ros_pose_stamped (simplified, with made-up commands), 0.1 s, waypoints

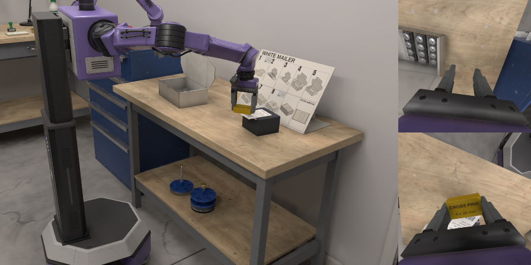R 523 -465 128, 1 -1 -100, -64 77 -1, 69. L 466 272 191, 8 1 -100, -3 100 0, 43. Base. Camera -316 -1701 670, 42 81 -40, 89 -45 2
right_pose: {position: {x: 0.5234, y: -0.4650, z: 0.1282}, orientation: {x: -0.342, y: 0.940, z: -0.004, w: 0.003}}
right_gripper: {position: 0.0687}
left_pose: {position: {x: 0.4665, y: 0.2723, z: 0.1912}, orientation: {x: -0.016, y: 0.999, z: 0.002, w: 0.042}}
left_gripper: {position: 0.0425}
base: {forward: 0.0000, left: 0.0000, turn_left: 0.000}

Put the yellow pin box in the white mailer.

right_pose: {position: {x: 0.5136, y: -0.2976, z: 0.1291}, orientation: {x: -0.496, y: 0.869, z: -0.002, w: 0.004}}
right_gripper: {position: 0.0593}
left_pose: {position: {x: 0.4666, y: 0.2717, z: 0.1907}, orientation: {x: -0.016, y: 0.999, z: 0.002, w: 0.043}}
base: {forward: -0.0001, left: 0.0000, turn_left: -0.001}
